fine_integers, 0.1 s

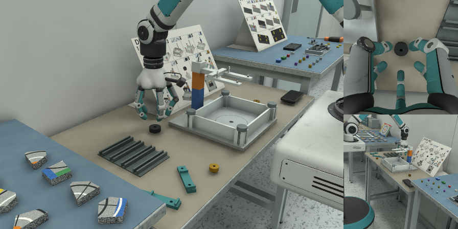R 621 -16 71, 0 0 -100, 76 65 0, 62, tips 0 -39 146, 37 -12 147, 23 32 147, -23 32 146, -37 -12 146. Base. Camera 36 642 471, 56 -71 -42, -79 -62 0
62055,-1622,7124,-13057,-28531,30,6238,0,-3936,14619,3680,-1228,14688,2264,3194,14689,-2282,3171,14642,-3747,-1248,14624,0,0,0

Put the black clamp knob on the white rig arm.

62156,-1551,5624,-12946,-28618,-72,6214,0,-3919,14615,3666,-1233,14693,2250,3190,14694,-2268,3167,14648,-3736,-1227,14615,-4,2,-3
